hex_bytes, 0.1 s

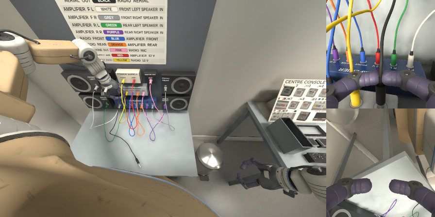R 326 543 97, -33 90 29, -66 0 -75, 20, tips 0 -19 130, 0 18 131. L -267 498 487, 20 98 5, -98 20 -1, 0, tips 0 9 128, 0 -7 129. Base. Head 26 50. Camera 713, 0 77 64, 100 0 0

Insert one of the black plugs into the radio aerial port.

8058027FE800800800D6A8008008008008008007D67F17F8800800800FFF800800800800800800800800800800800
